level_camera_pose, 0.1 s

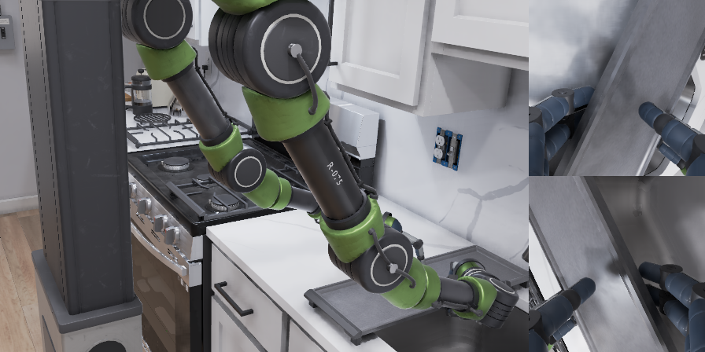R 448 690 1174, 1 71 71, -1 71 -71, 40, tips 0 -29 145, 12 28 147, -12 28 146. L 383 690 1291, 60 71 -36, 61 -71 -36, 40, tips 0 29 145, 12 -28 147, -12 -28 147. Base. Camera 725, 1 34 94, 100 -3 0
R612672543501571571499571429040t500500500i500500500m500500500 L596672573560571464561429464040t500500500i500500500m500500500 B500500500

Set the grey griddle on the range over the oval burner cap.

Rt500500501i500500499 Lm500499500
